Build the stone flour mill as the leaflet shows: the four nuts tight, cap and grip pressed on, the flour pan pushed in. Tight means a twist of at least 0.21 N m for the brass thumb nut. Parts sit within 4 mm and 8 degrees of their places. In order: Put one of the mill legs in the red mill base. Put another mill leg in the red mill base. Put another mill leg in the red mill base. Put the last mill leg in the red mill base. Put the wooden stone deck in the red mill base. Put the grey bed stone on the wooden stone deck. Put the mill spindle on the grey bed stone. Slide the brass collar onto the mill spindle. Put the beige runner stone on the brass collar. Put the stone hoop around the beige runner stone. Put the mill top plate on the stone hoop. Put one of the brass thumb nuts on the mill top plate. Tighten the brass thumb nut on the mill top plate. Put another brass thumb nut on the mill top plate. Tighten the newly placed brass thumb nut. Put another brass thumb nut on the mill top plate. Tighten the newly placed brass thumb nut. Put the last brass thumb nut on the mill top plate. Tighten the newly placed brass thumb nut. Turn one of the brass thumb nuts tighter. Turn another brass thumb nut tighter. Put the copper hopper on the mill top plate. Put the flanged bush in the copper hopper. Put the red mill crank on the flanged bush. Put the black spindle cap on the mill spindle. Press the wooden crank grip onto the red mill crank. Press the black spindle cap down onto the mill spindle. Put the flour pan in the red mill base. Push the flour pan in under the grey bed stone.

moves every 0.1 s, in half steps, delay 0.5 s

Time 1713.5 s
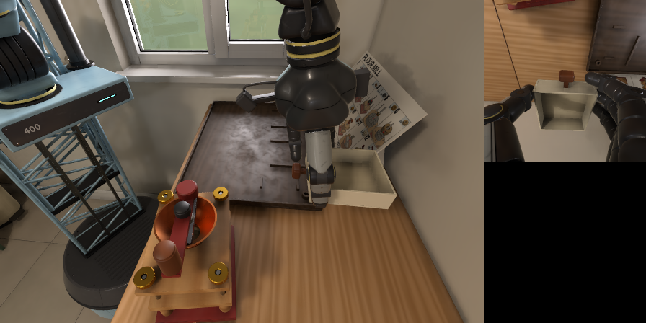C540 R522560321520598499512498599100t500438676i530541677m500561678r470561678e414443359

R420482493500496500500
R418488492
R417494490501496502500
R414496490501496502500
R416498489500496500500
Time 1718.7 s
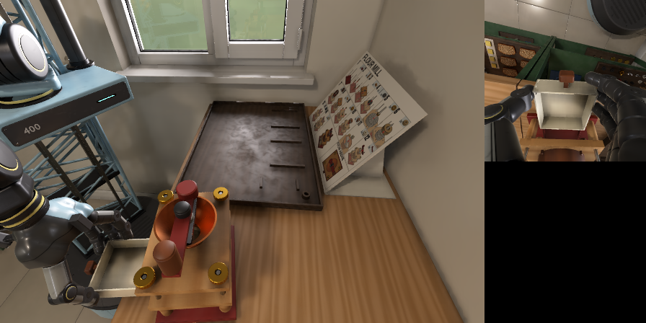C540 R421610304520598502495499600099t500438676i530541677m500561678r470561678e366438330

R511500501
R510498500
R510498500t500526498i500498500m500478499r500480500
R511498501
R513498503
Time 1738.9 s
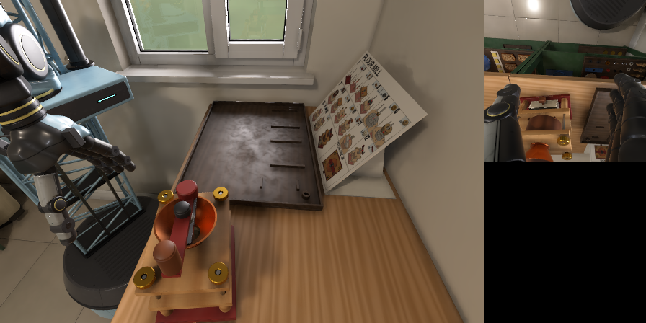C540 R416584329518598497511501599152t500409677i530590678m500590678r470591678e359417369

R500498500
hold
hold
hold
R500500500500502500500
hold
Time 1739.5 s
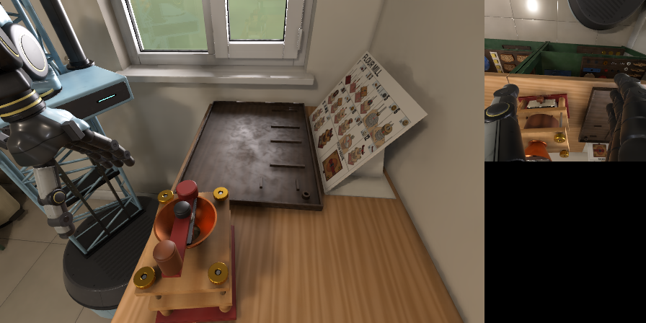C540 R416582331518598498511500599152t500407676i530590678m500590678r470590678e357416373

hold
hold
hold
hold
hold
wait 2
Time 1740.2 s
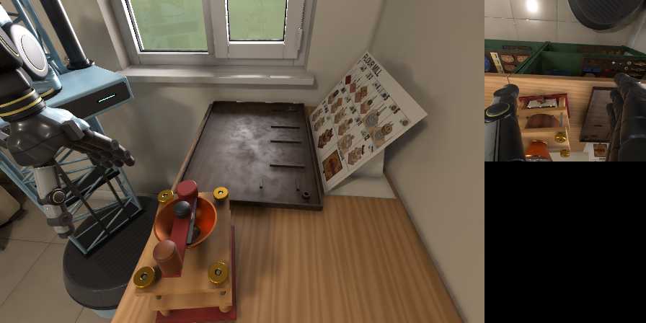C540 R416582331518598498512500599152t500407676i530590678m500590678r470590678e357416373

hold
hold
hold
hold
hold
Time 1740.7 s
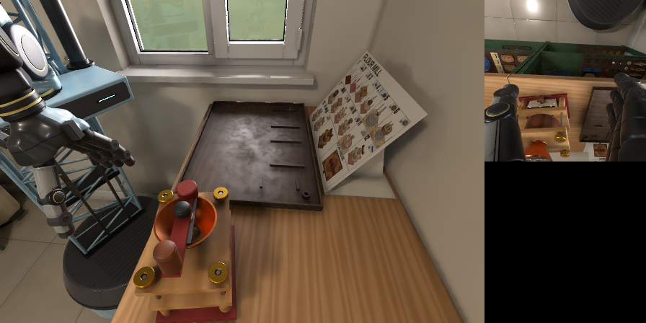C540 R416582331518598498512500599152t500407676i530590678m500590678r470590678e357416373

done
